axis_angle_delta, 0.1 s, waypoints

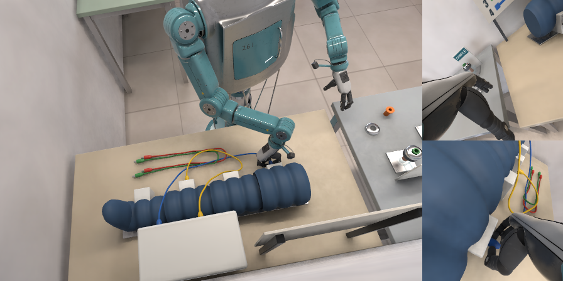R 436 -98 832, 34 25 -91, -39 -84 -38, 6, tips 13 32 106, 18 62 109, 7 45 63. L 340 271 932, 0 0 -100, -100 0 0, 96, tips 15 12 123, 21 -106 124, 4 -106 125. Base. Camera 713 -454 1928, -42 15 -90, 48 88 -7

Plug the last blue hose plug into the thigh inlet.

right position: -0.1 0.0 0.0; rotation: 0.48 0.58 0.66 0.1; gripper: 1.5; thumb: 0.1 -0.9 0.0; index: -0.1 0.8 -0.1; middle: 0.0 -0.1 0.4
left position: 0.0 0.0 0.0
base: 0.0 0.0 0.0
